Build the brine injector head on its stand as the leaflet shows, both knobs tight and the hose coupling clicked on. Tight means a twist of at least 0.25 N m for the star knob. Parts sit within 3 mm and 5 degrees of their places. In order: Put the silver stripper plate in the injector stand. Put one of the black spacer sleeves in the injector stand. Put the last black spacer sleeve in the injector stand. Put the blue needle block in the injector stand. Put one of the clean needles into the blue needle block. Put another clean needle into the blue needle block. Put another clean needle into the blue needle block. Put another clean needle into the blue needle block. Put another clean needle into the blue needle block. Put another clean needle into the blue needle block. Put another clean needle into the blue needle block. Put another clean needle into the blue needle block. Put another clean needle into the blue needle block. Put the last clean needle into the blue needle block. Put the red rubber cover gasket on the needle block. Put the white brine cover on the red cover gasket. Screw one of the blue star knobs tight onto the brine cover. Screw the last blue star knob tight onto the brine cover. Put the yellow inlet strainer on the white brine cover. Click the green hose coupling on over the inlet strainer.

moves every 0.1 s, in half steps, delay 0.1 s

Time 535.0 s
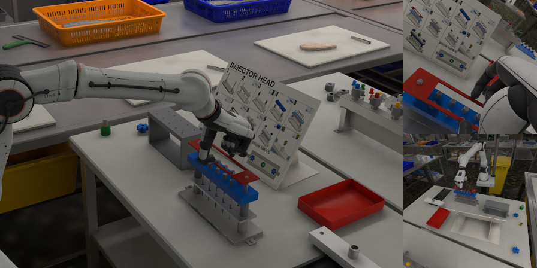C528 R520697588495600508583500555030t523531656i523600656m509564589r486561580l469559572e405622520

hold
hold
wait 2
R499500498
R499502498
R499504498
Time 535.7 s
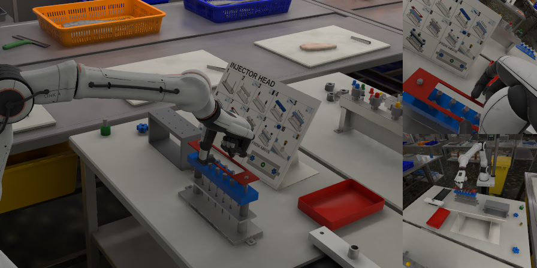C528 R520698588495600508583500555030t523531656i523600656m509564589r486561580l469559572e405622520

R499506498
R499506498
R497504499
R497502499
hold
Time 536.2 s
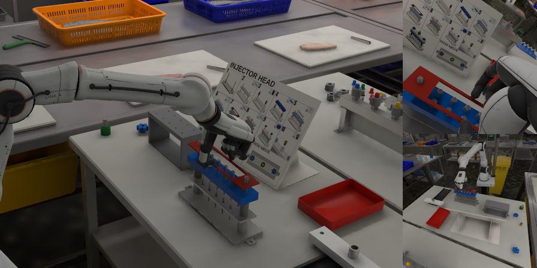C528 R520700588495600508583500555030t523531656i523600656m509564589r486561580l469559572e405622520

R499498498
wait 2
R497500499
hold
R497502499500502500500
R499502498
